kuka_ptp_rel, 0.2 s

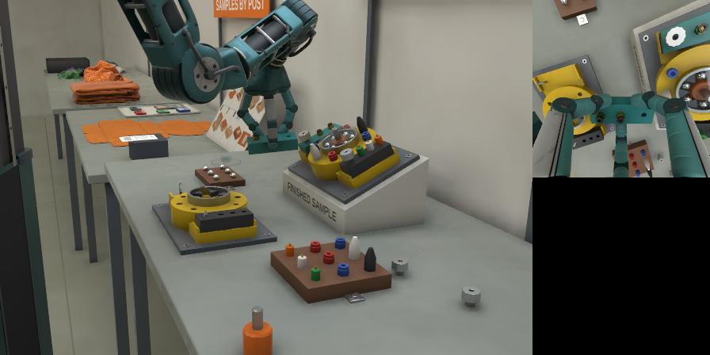R joints -45 21 94 44 -113 87, 325 358 165, 9 15 -98, 89 -45 1, 41, tips 0 -25 149, 21 12 149, -32 18 152. Torso joints 845. Base. Camera 295 -811 400, 2 96 -27, 100 -2 0

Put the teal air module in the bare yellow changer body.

PTP_REL {A1 -4.91, A2 0.80, A3 -2.25, A4 -3.32, A5 -0.15, A6 -10.98}
GRIP(25.9)
